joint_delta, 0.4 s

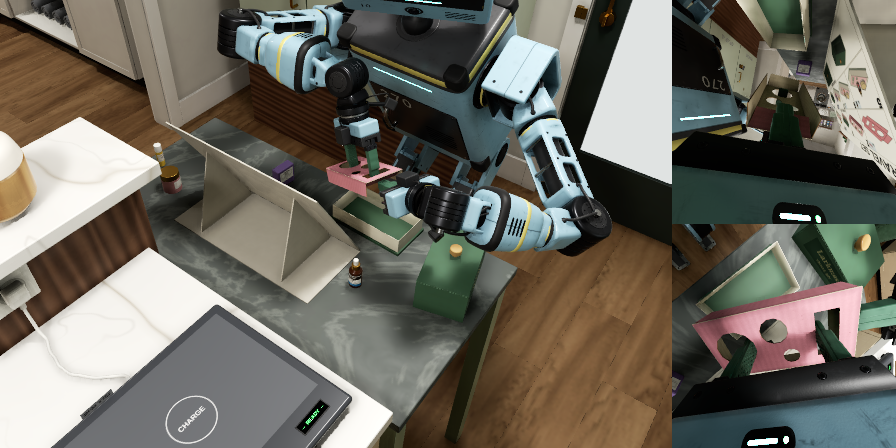R joints 136 14 -89 112 -86 69 118, 410 78 181, 14 37 -92, 29 87 39, 75. L joints 86 53 -43 107 132 -79 120, 433 150 197, -30 -86 -42, 95 -33 0, 0. Torso joints 354. Base. Camera 1226 692 1022, -54 -46 -70, -65 76 0

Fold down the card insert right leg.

R500500500500500500500490 L510493499507498506517500 B500500500
